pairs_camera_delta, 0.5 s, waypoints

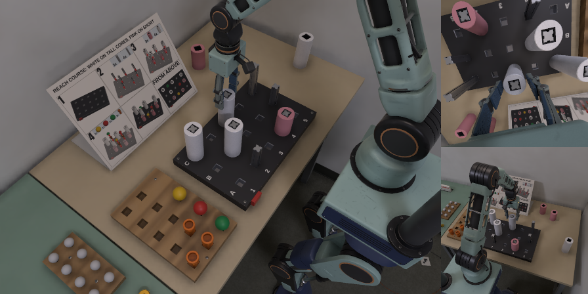R 17 -155 1046, -1 56 83, -54 69 -48, 62. Camera 929, 0 -57 -82

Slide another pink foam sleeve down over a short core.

position x=+0 y=-86 z=-38 rotation rx=+1.6 ry=-1.3 rz=+1.8
